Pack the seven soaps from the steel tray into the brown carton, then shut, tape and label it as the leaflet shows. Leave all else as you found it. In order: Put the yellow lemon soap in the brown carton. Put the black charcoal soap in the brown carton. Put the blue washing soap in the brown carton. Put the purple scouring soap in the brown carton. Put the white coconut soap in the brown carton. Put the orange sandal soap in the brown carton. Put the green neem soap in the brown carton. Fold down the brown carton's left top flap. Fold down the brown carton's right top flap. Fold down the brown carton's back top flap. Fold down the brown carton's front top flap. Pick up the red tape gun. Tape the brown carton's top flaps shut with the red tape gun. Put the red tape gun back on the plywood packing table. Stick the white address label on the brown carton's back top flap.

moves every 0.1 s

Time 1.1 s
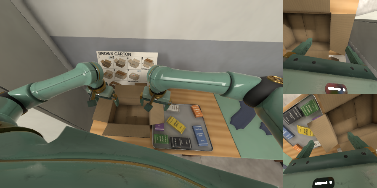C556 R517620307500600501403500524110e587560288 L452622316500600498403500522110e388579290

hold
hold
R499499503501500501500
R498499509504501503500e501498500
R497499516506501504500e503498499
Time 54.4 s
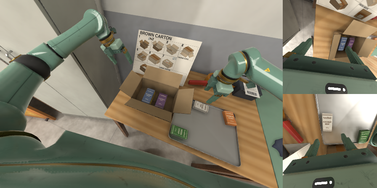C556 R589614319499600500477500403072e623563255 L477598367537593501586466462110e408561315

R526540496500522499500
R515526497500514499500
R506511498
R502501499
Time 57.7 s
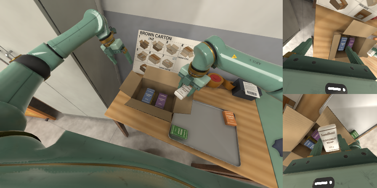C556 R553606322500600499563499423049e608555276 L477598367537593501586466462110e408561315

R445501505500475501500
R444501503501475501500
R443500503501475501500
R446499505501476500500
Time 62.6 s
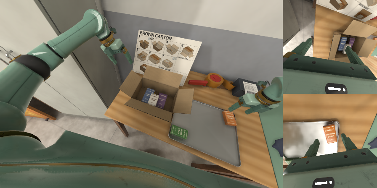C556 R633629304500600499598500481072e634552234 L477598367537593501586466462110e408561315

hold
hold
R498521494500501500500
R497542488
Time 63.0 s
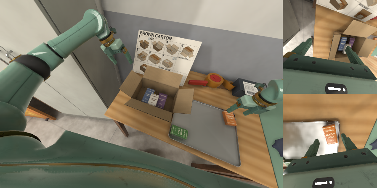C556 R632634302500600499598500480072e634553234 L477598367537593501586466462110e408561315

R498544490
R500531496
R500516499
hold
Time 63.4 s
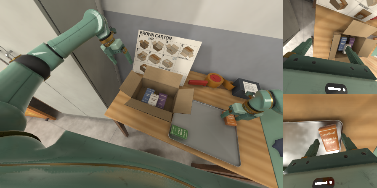C556 R632646301500600499598500480072e633558235 L477598367537593501586466462110e408561314

hold
R500499499500500500464
hold
hold
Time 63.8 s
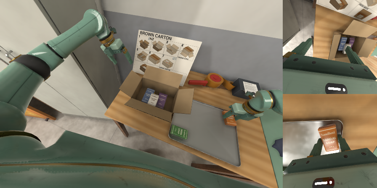C556 R632646300500600499598500480050e633558235 L477598367537593501586466462110e408561315

hold
R500497500
R500482499
R499464498
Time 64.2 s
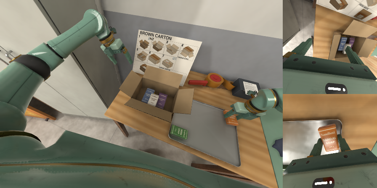C556 R632641300500600499598500480049e633557234 L477598367537593501586466462110e408561314

R491454500
R481454505499501500500
R469462511499502500500
R459470516
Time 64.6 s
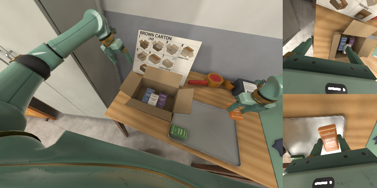C556 R625625303500600499598500479049e635551233 L477598367537593501586466462110e408561315

R454475517500502500500
R451477517
R451478517500502501500
R452477518500502501500
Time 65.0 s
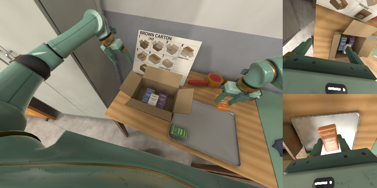C556 R603614311500600499597500476049e632550243 L477598367537593501586466462110e408561315

R453480518
R452483518500502500500
R451487520500502500500
R451489521500502500500
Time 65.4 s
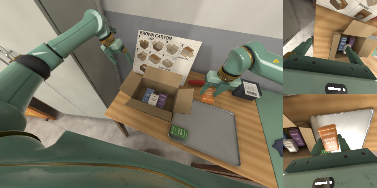C556 R582608319500600498596500473049e625549258 L477598367537593501586466462110e408561315

R450492520500502500500
R450494519500502500500
R451497519501502500500
R452499518501503501500
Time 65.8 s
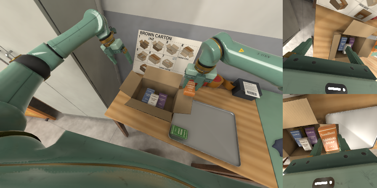C556 R564606327500600498595499470049e612549273 L477598367537593501586466462110e408561315

R450500518501503501500
R448501518
R448501517500502500500
R449501516500503500500
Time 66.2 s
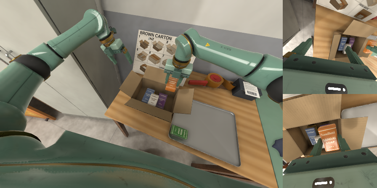C556 R543607335500600498594500467049e595551285 L477598367537593501586466462110e408561314

R449500518501502500500
R448499520501502500500
R447498519501502500500
R451498515501502500500
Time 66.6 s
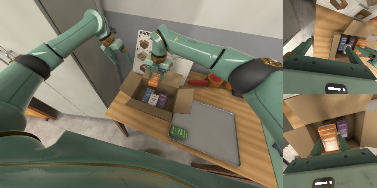C556 R518607343500600498593499463049e572550293 L477598367537593501586466462110e408561314

R469498508
hold
R501499501501500501500
hold
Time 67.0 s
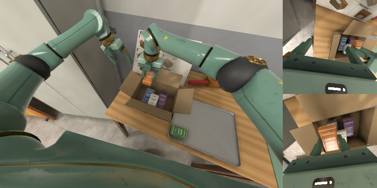C556 R513607345499600499593500462049e564549294 L477598367537593501586466462110e408561315

R500503500
R499522500
R499543500
R500552498
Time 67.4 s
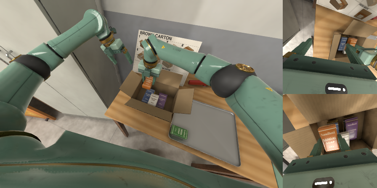C556 R513616345500600498593500462049e562555293 L477598367537593501586466462110e408561315

R500550497
R499539498
R499526500501500500514
R500513500501500500512
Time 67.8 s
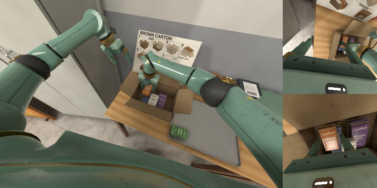C556 R512634345500600499593500462063e559564291 L477598367537593501586466462110e408561315

R501504500
hold
hold
hold
R499477500
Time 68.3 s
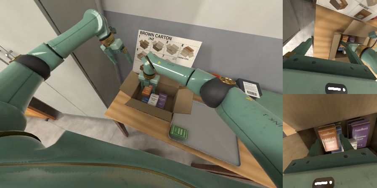C556 R513634345500600499593500462061e559564291 L477598367537593501586466462110e408561315

R500454501
R503443499e514472507
R507448494499502501460
R519463483497511505460
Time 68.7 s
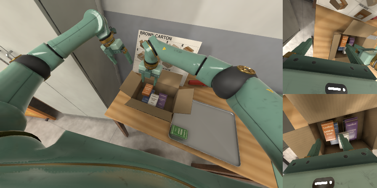C556 R514614344499600499592501462047e565555293 L477598367537593501586466462110e408561315

R530479472495520509467
R537490466494524512500
R538494465494525512500
R539496464494525512500
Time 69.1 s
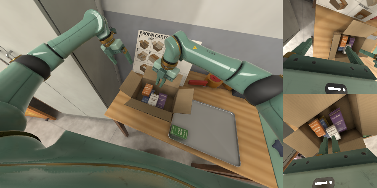C556 R527608332483598496575510434014e590559286 L477598367537593501586466462110e408561315

R540497463494524511500
R543499463494524511500
R544500464494524512500
R542500465494524512500
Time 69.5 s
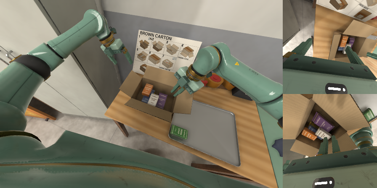C556 R544607317465594499545515412014e612568266 L477598367537593501586466462110e408561315

R540499465494524512500e537517439
R539500464494525511500
R539503463494525511500
R532510462495525512500
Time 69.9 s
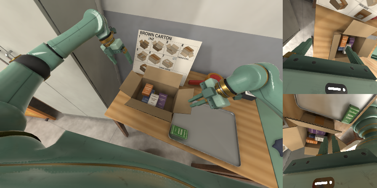C556 R561607302451587507509513401014e626573239 L477598367537593501586466462110e408561314

R522519460495525512500
R506528462495522511500
R492534466496518509500
R485538469496516508500
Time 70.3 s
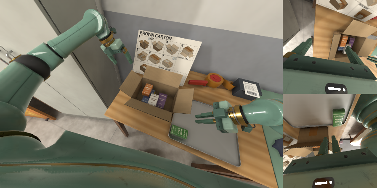C556 R564618287442579520475506403014e631571213 L477598367537593501586466462110e408561315

R486537471497514507500
R491524481498509504500
R496509492
R499501498
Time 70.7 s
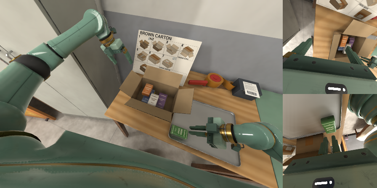C556 R560629279440576525462501408014e629572205 L477598367537593501586466462110e408561315

R500500499500500500500
hold
hold
R491512503
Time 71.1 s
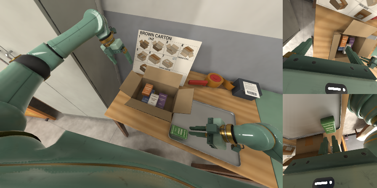C556 R560629278440576525462501408014e630571204 L477598367537593501586466462110e408561315

R483524505500499500500
R481526506
R485521504
R490516503
